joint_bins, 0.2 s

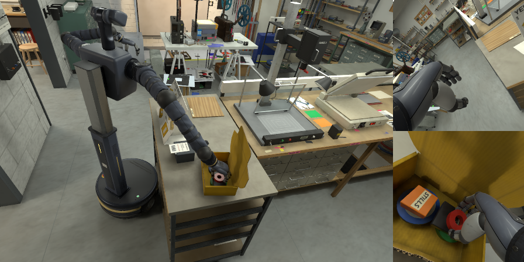R joints 81 121 -147 56 19 24 98, -41 -825 918, 0 0 -100, 54 -84 0, 46, tips 15 16 124, 21 76 126, 4 78 125, -13 70 122, -27 72 109. L joints 89 78 -75 132 87 -55 16, 444 210 1200, 13 -11 -99, -75 64 -17, 44, tips 15 -17 124, 21 -76 125, 4 -76 125, -13 -76 121, -28 -79 110. Torso joints 809. Base. Camera -805 -1044 1860, 69 35 -63, 50 -86 8

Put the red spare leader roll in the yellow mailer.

128 128 128 128 128 128 128 84 128 119 130 128 133 129 127 132 129 128 128 128 128 128 128 128 128 128 128 128 128 128 115 128 128 128 128 128 128 128 128 128 128 128 128 128 128 128 128 128 128 128
